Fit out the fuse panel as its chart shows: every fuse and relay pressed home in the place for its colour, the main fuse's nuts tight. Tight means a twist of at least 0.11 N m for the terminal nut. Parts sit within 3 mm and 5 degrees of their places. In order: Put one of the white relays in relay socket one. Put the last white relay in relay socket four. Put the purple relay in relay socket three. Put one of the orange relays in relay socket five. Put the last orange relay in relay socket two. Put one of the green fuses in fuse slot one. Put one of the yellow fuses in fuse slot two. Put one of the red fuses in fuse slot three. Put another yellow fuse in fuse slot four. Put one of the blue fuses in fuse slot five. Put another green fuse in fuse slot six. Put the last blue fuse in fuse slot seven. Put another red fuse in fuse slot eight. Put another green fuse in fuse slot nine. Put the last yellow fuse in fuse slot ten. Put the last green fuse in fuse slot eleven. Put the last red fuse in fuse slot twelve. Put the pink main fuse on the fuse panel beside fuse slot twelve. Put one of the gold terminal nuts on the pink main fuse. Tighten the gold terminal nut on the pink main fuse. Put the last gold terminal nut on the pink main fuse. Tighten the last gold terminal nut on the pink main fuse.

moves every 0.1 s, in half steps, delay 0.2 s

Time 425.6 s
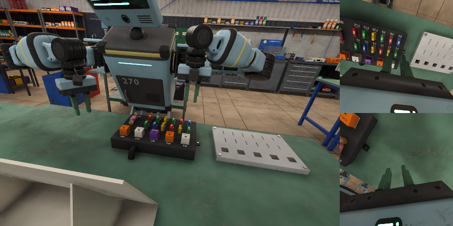C526 R423563374500600500434500425028e355521407 L524549381500600500598500483021e594517405

R448502471498462500500
R448502471500462500500
R447504469500462500500e481496516
R449506469500462500500
R450504471500462502500
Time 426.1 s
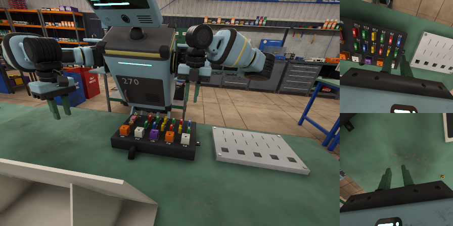C526 R408564366500600500463500407028e349522412 L524549381500600500598500483021e594517405

R452506471500464502500
R451506469500464500500
R449506467500462500500
R447506468498462500500
R447508469498462500500
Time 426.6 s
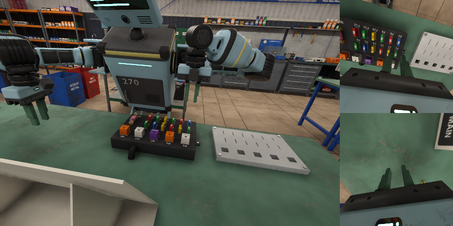C526 R395565358500600501497501400028e345522415 L524549381500600500598500483021e594518405

R447508469500462500500
R449506469500462500500
R451506469500464500500
R451506469500464500500
R451506469500462502500
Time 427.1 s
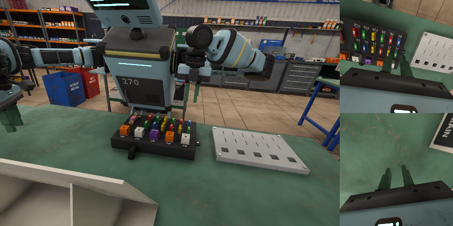C526 R381567350500600500532500405028e344523417 L524549381500600500598500483021e594518405

R449504467498462502500
R449504469498462500500
R449506469500462500500
R451510469500462500500
R456520472500462500500
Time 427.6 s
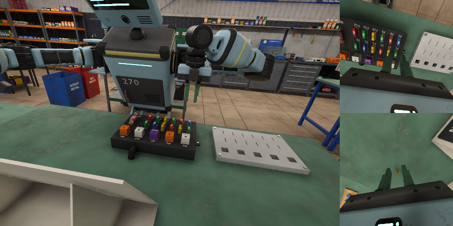C526 R367569341500600500562500422028e345523415 L524549381500600500598500483021e594518405

R461532479498464500500
R475538488498470500500
R491538496500476500500
R500530500500486502500
R500520500
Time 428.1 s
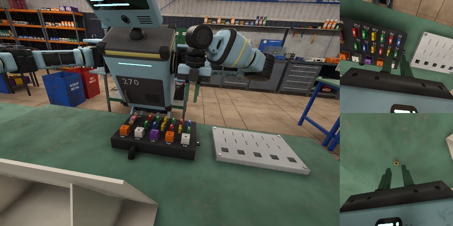C526 R358576336500600500584500445028e348526412 L524549381500600500598500483021e594518405

R500510500
hold
hold
hold
hold
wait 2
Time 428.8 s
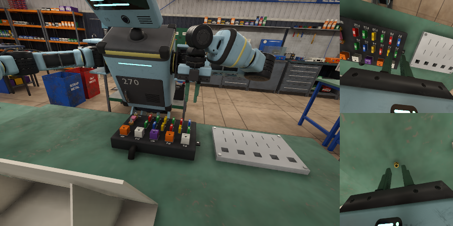C526 R358580336499600500586501448028e348528412 L524549381500600500598500483021e594518405

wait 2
R500506502500500500493
R500514502
R502524502
R502530502500502500500
R502526500
R500516500
R500508500
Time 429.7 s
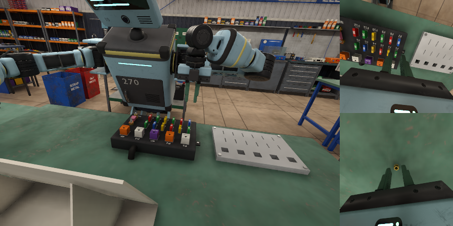C526 R358584336499600500585501448028e348530413 L524549381500600500598500483021e594518405

hold
hold
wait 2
R500500500500500500487
hold
hold
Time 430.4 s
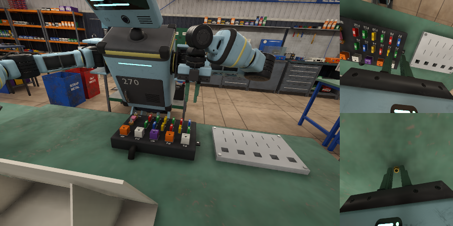C526 R358586336499600500585501448021e348531413 L524549381500600500598500483021e594518405

hold
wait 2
R500486500
R500470500500498500500
R504452501500496500500
R511442506500494500500
